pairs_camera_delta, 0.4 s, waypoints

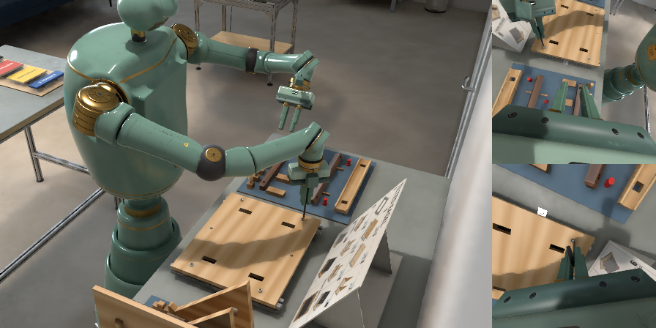R 173 105 1493, -3 83 56, 98 -8 16, 4. L 129 -116 1622, -29 96 -5, -91 -25 33, 24. Base. Camera 1037, 2 -82 -56

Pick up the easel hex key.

R: position x=+0 y=+1 z=+2 grip=-4 | L: position x=+0 y=+0 z=+0 | base forward=+0 left=+0 turn_left=+0.0
